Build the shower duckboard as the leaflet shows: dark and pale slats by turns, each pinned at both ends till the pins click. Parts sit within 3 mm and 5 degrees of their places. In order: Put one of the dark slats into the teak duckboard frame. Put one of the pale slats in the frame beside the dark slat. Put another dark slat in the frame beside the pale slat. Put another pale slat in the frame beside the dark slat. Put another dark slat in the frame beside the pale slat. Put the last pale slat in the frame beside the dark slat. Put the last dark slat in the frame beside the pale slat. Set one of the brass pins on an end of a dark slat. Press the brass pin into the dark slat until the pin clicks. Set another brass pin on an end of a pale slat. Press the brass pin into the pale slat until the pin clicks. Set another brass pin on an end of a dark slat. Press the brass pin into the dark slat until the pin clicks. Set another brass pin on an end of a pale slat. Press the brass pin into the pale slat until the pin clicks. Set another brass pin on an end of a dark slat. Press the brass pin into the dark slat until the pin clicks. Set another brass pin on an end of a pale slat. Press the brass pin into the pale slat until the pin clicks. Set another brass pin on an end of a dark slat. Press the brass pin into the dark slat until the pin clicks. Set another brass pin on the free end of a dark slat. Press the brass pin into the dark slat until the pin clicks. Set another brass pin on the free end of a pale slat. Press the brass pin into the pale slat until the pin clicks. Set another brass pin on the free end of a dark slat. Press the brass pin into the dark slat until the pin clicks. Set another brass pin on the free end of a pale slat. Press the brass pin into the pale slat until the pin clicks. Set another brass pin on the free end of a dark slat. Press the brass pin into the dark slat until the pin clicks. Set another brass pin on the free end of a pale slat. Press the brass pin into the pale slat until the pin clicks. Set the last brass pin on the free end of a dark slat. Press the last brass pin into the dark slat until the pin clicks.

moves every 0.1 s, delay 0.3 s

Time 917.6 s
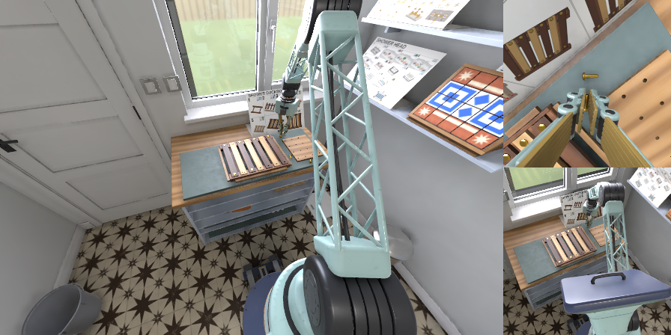C548 R555673483500600500588500452006e551514391

R508506490498493500500
R503507497499497499517
R500505500
hold
hold
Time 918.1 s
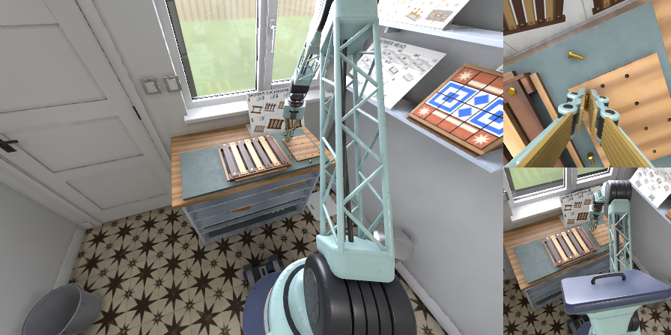C548 R563673472499600501598501479006e557507387

hold
hold
hold
hold
R500488498501500500500
R500477496503500500500
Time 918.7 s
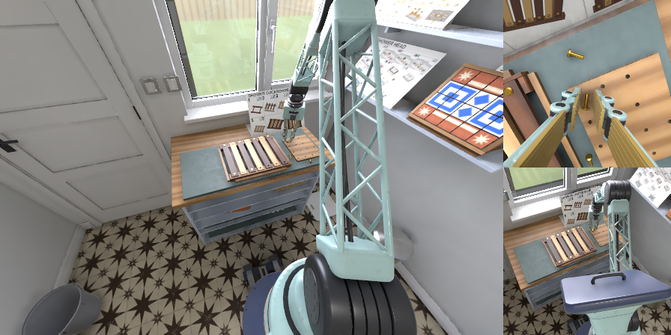C548 R563674472500600500598500479023e556508387

R499478492508500498500
R498489489512500497500
R497496488512500497500
R497497489510500498500
hold
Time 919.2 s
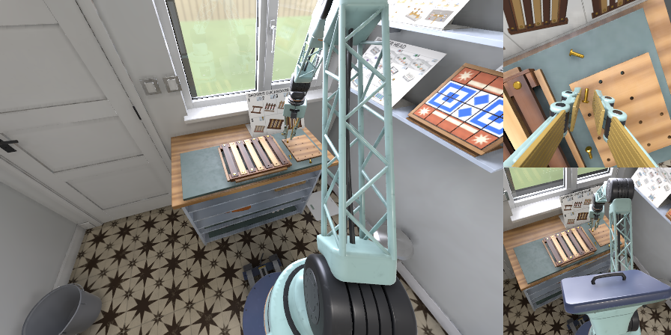C548 R563668471501600506598500479023e556500381

hold
R500501500
hold
R500501500
R500507500500501500500
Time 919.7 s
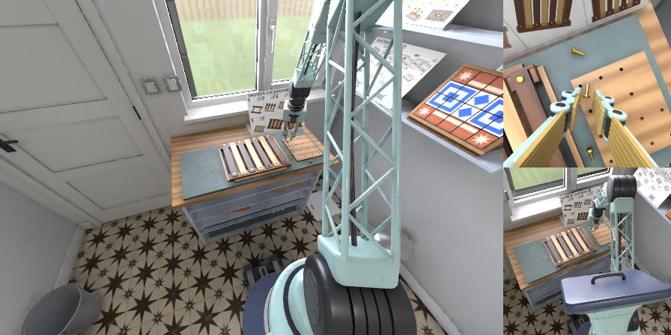C548 R562666466504598521598500479023e554492374

R500513499500502500500
R500515499
R500512500
R500508500
R500506500
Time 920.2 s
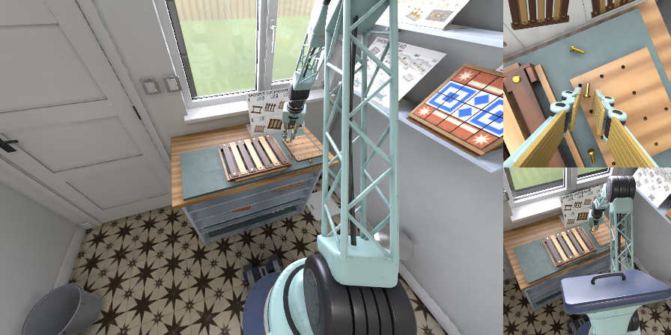C548 R562670466505598520597500478023e554494376

R500504500
hold
hold
R500500500500500500476
R500500500
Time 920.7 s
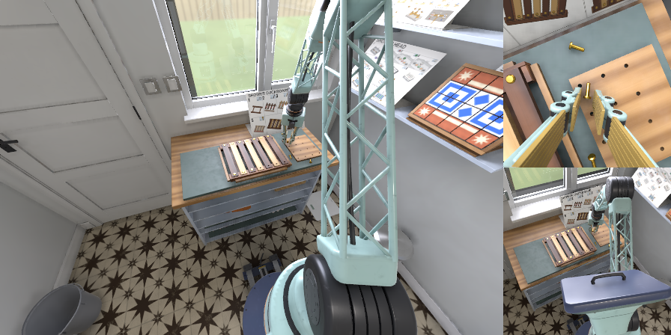C548 R562674466505598520597500478023e554497379

hold
hold
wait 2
R500493500
R500485499
R498474497496496498500
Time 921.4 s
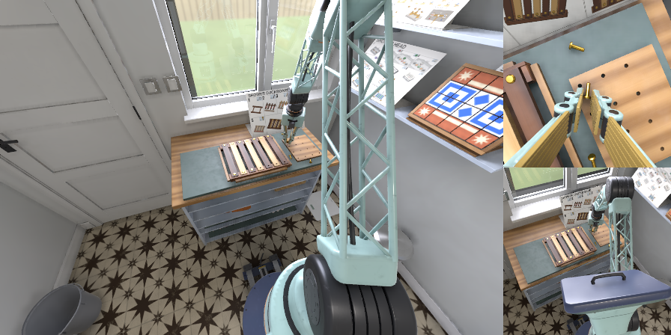C548 R561674466505598520597500478014e554497379

R494468495492492495500
R483471484485487491500
R473481473480482487500
R468491468477479484500
R467498466475477483500
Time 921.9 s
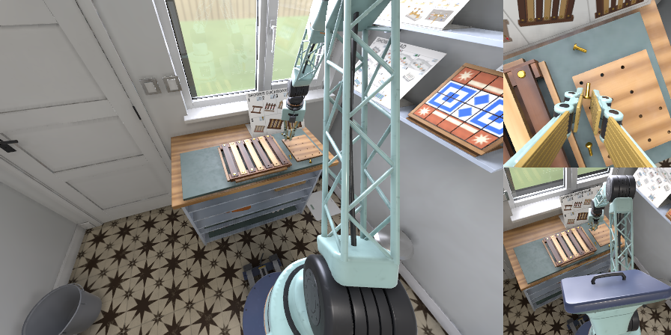C548 R560664465506599516599496484014e552491374

R468502466473476483500
R468503467473476482500
R468503467473476482500
R468504467474477482500
R469505465474476482500
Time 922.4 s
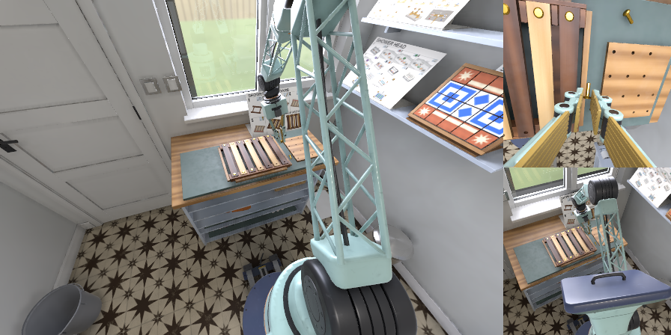C548 R544659448532594484592474530014e529497378

R468504464474476482500
R467504462475477482500
R467504461476478483500
R469504462479481486500
R471504464483485488500
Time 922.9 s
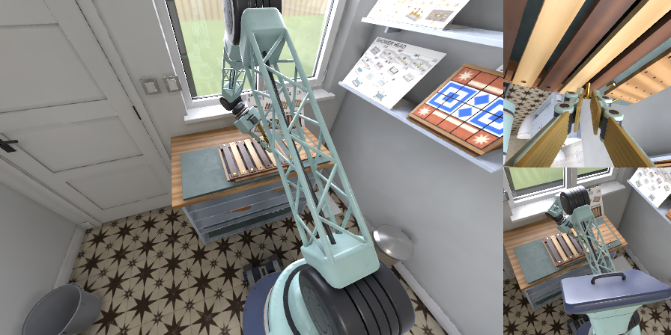C548 R527660429568567470557477578014e497514383

R477505471488490492500
R483506479492495495500
R492503489
hold
hold
